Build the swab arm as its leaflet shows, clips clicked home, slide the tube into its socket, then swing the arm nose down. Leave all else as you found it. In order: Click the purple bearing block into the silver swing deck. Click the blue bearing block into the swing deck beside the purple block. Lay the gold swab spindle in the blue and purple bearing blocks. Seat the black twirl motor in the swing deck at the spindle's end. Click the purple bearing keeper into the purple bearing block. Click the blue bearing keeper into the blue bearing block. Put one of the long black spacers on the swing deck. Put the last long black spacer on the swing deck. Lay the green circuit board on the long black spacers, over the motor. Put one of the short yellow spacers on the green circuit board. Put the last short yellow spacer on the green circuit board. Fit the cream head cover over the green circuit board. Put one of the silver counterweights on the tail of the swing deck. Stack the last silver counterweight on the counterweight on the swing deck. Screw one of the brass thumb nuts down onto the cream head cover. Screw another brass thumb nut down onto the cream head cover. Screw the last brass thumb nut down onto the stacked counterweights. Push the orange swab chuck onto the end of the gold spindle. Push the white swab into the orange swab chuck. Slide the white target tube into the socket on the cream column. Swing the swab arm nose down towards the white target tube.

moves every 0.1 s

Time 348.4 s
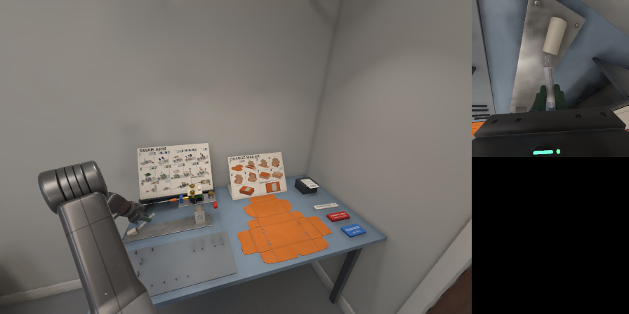C523 R382658413530585543432487573015e404549331

R497500499
R496501499
R496501500
R497500501500501501500
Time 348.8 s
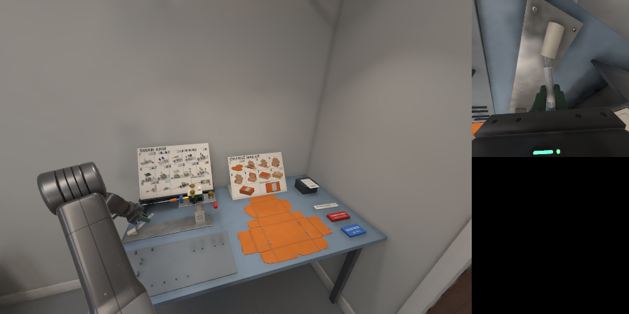C523 R380659413530585543433487573015e403550331

R499500499501504502500
R501500497503507504500
R502500496504509505500
R502500495504510505500
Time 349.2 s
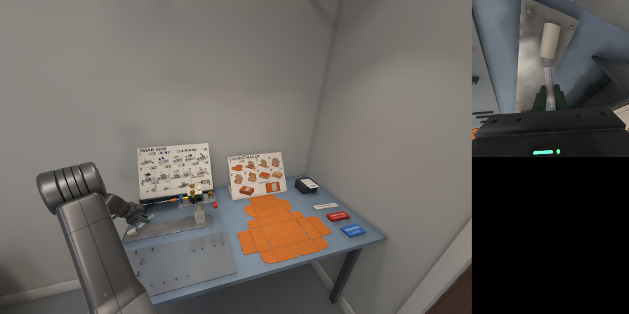C523 R381659412530585543441482578015e403550331

R502500495504510505500
R502501495504509506500
R501501495503509506500
R500501495503508505500
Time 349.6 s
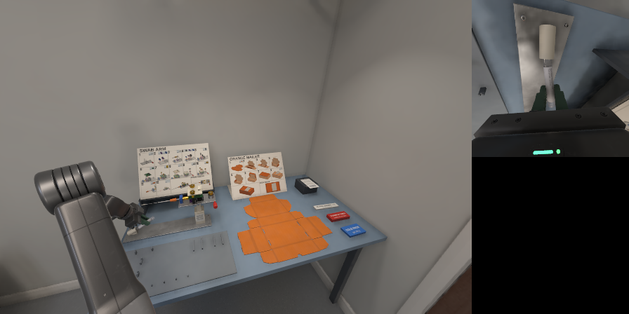C523 R382660410530585543453474584015e403549330

R499501495503507504500
R499501496502506503500
R498502496502505503500
R497502496502504502500
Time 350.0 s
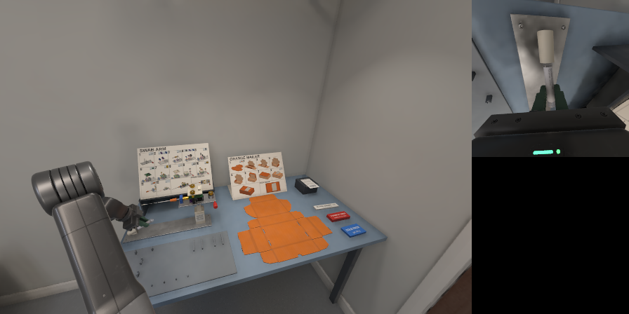C523 R381661408530585543461470587015e403549329

R497502496501503502500
R497502497500502501500
R496502498
R496501498
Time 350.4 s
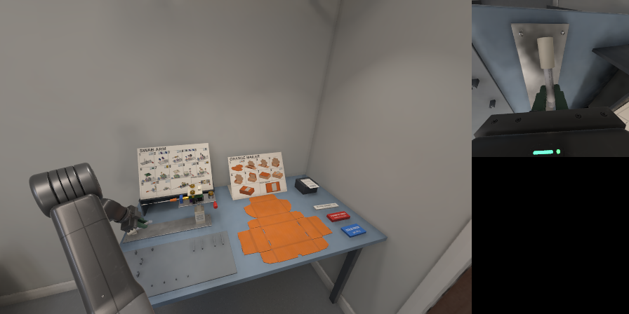C523 R379662407530585543463469588015e401550329

R496501498
R496501498
R496502498
R496502498
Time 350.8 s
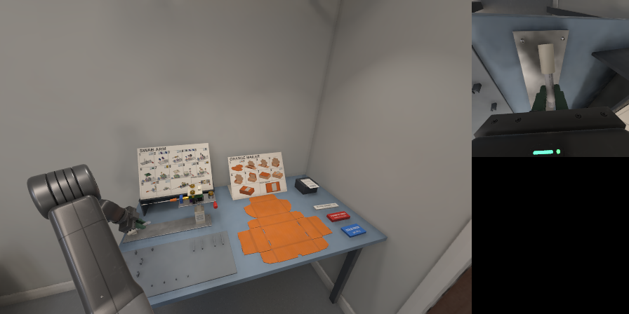C523 R377663407530585543463469588015e400551329

R496502498
R496502498
R496501498
R496501498
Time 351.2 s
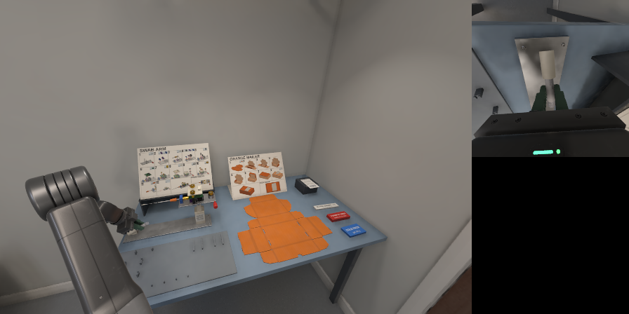C523 R375664406530585543463469588015e399552328

R496501498
R497501499
R498501499
hold
hold
R500499500
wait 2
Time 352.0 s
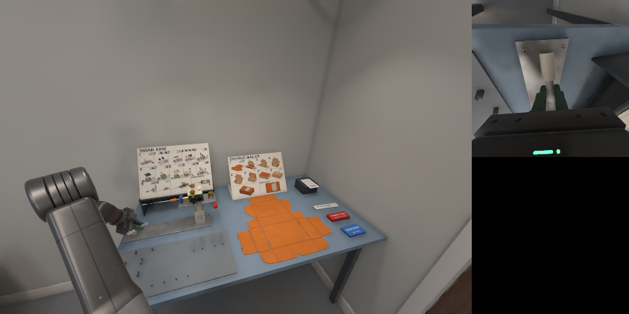C523 R374665406530585543463469588015e398553329

hold
R501499499
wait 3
R500499500500500500517
hold
hold
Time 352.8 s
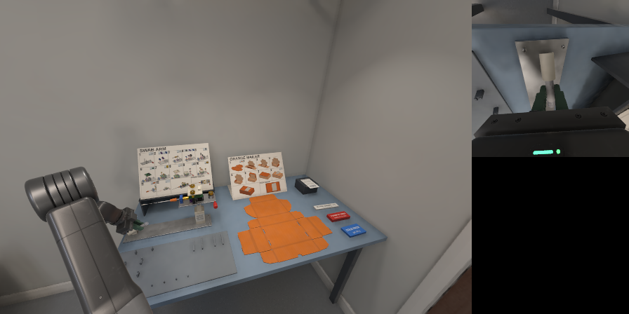C523 R374664406530585543463469588015e398552329

hold
hold
hold
R501499499
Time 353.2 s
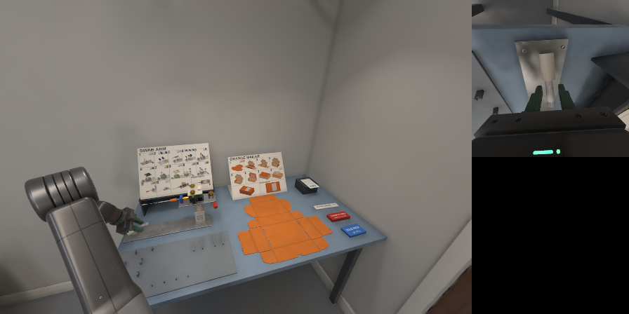C523 R374665406530585543463469588032e398552329

R498494496
R495487492500501500500
R498478488499504502500
R506470486497509503500
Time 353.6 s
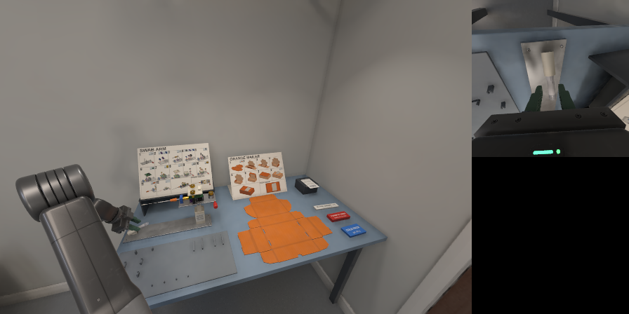C523 R374658403530586541467469589032e399549326

R520465488496515506500
R532464490495519508500
R543467493494522509500
R547471496495523510500
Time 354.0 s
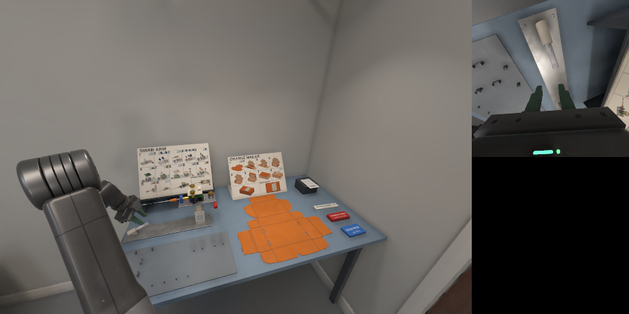C523 R387644399529592526498474597032e411538322

R550476498496523510500
R551479500496523510500
R551481502497523510500
R551483503498522511500
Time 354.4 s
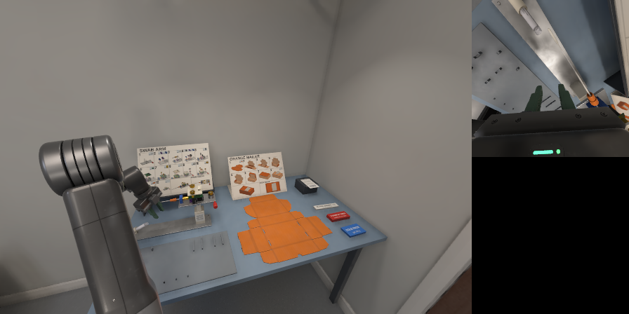C523 R409635399521597513533481592032e426530321

R551484503500522511500
R552485505501522510500
R552487506502523510500
R552488507502523510500
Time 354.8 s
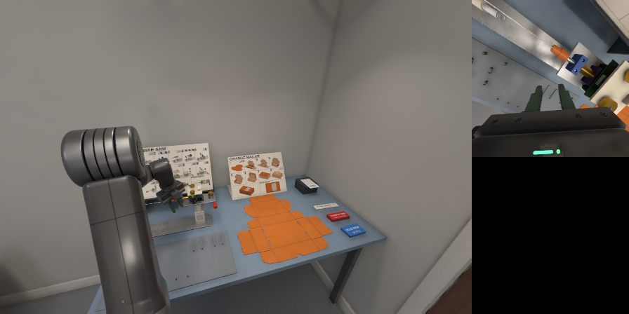C523 R430629402508599510564487575032e440525318

R552490507503522510500
R552492509504522510500
R553493510505523509500
R553496511506522508500
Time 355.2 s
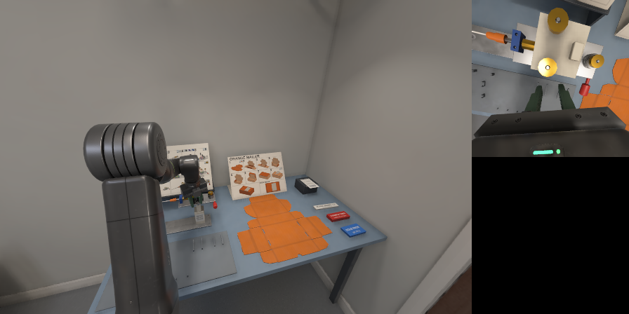C523 R453626406497599515587495549032e452522317

R551501512507521508500
R548505513507520507500
R535514512505515504500
R520521510503508502500
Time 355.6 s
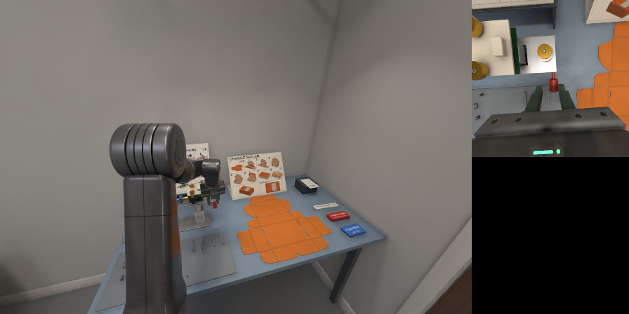C523 R470631412493597524597500526032e459523320

R507521507502503501500
R502515504501501500500
R499508501
hold
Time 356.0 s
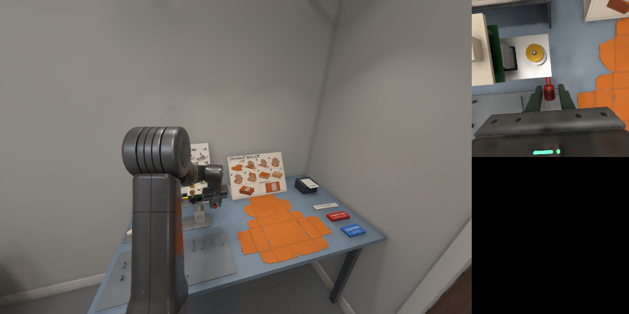C523 R471637413493597525597500524032e460525325

hold
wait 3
R498499498
hold
hold
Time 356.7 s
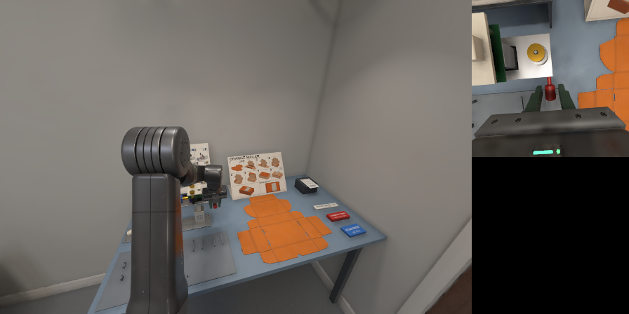C523 R471637413494597525597500525032e460525325

hold
R500499499500500500468
hold
hold
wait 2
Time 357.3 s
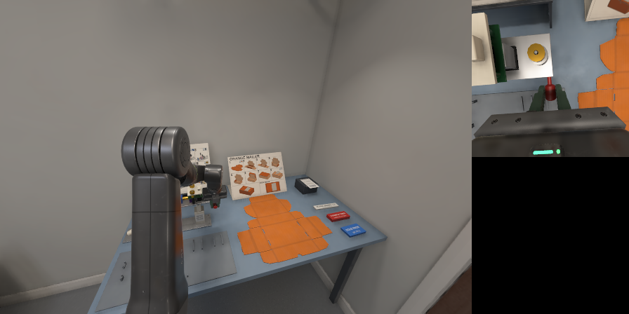C523 R471637413493597525597500525021e460525325

hold
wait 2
R500497499501500497500
R500495499502500494500
R499492499503500491500
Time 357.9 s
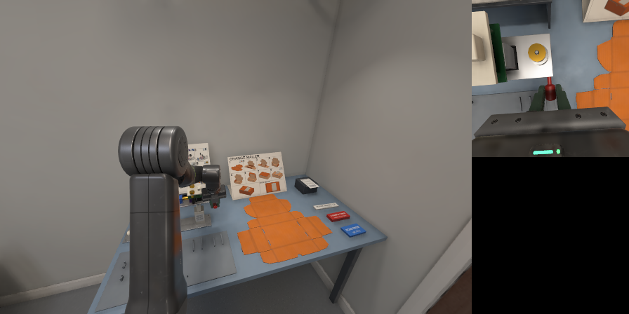C523 R471636413499596526597495524021e459525324

R499489498503500489500
R498486498504500487500
R497483498504500486500
R496482497504500486500
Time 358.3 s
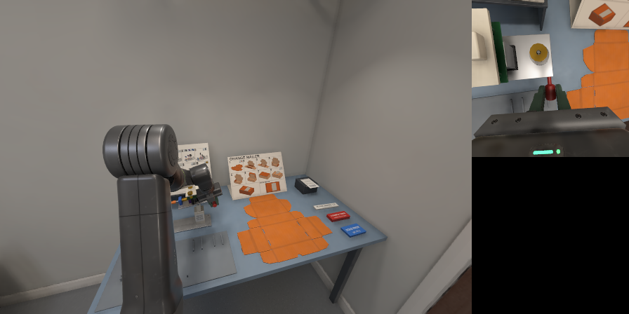C523 R471633413518593531594474523021e455524321

R495483497503500487500
R494484497503499489500
R494485497503499490500
R494487497503499491500
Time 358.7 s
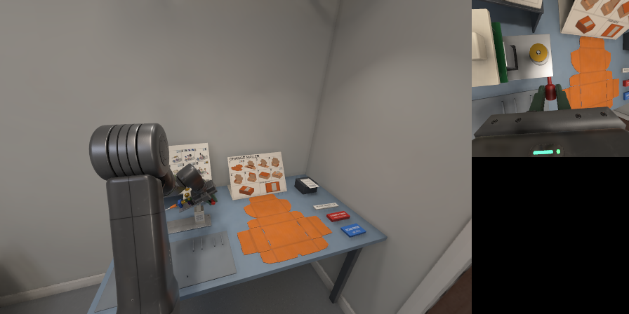C523 R469629413534587535588457522021e452523319

R494488497502500491500
R494489497502500493500
R494491497502500495500
R495492497501500497500
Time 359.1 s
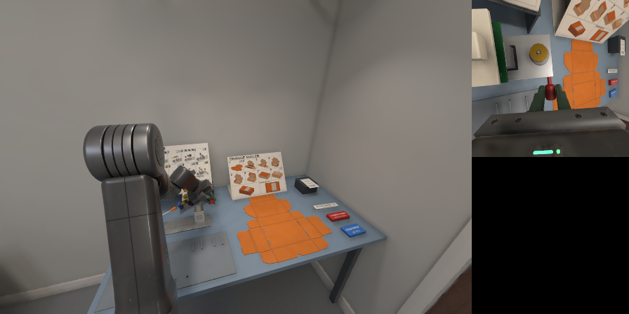C523 R468627412543582537583448521021e449523318

R495491497501500497500
hold
R495492497
R497495498499500505500
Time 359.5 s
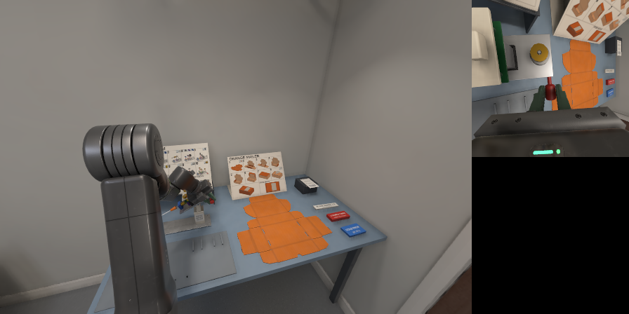C523 R468627412544582538582446520021e449523318

R499498498498500510500
R499499498498500509500
hold
hold
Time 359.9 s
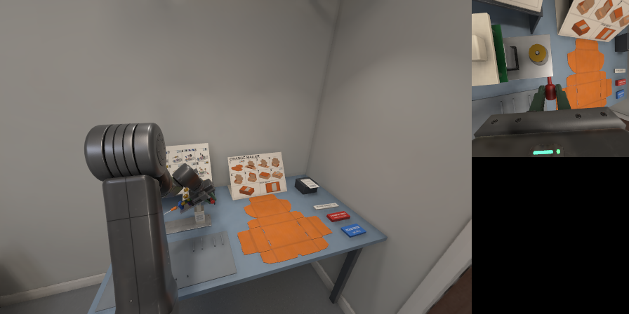C523 R469627413537586536586454521021e451523318

R499500498500500501519
hold
hold
hold
hold
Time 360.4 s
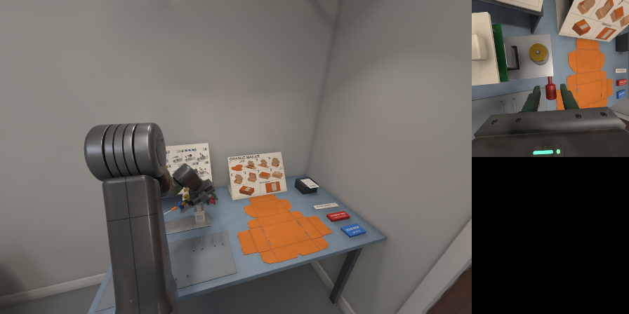C523 R469627412536586536586454521040e451523318

R500499499
R500498499
R498493497
R495487494
R492480491
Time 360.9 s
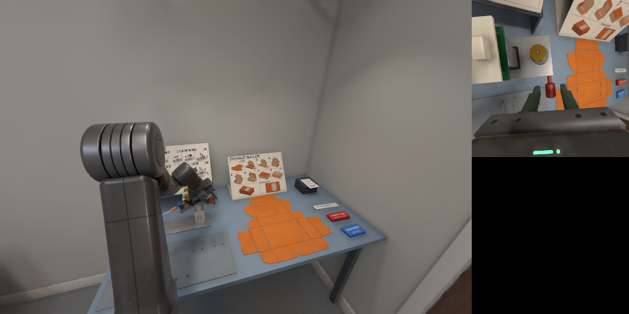C523 R468625412536586536586455521040e451522316

R490474489
R491467490
R493463492
R495465494
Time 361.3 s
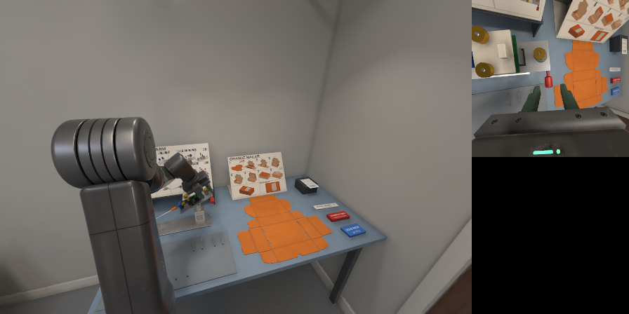C523 R464612408536586536586455521040e452518307

R497471496
R499479498
R500485499
R500492499
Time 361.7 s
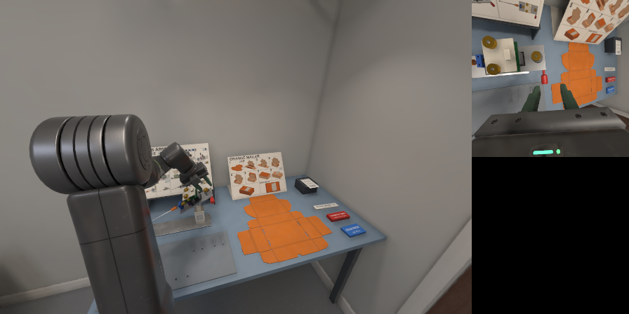C523 R463602407536586536587455521040e452517302

hold
hold
hold
hold
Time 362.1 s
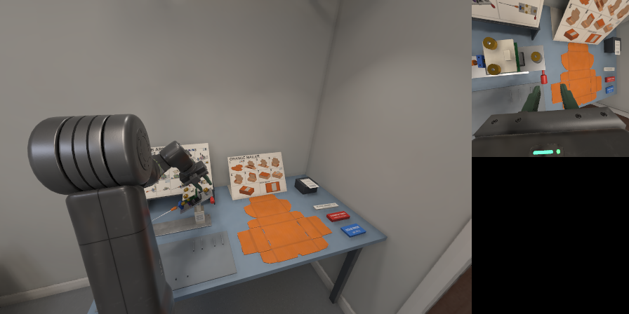C523 R463602407536586536587455521040e452517302

hold
hold
hold
hold
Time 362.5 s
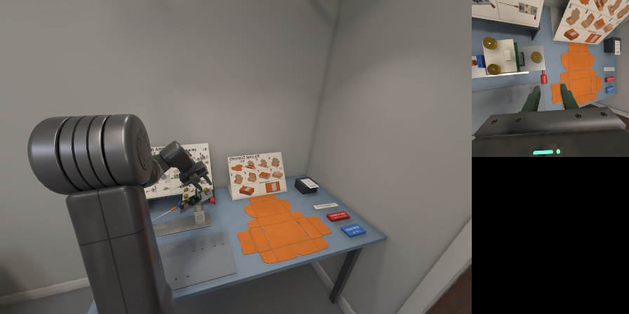C523 R463602407536586536586455521040e452517302

done
